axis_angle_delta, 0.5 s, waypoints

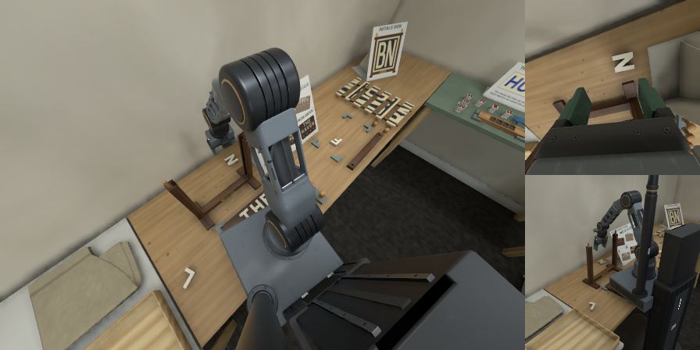R 499 30 916, 21 2 -98, 8 -100 0, 75. Base. Head -31 60. Camera -3 132 1497, 43 -26 -87, -52 -86 0

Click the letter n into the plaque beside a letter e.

position: 1.7 -2.7 -13.0; rotation: 0.01 0.79 -0.62 15.3
base: 0.0 0.0 0.0
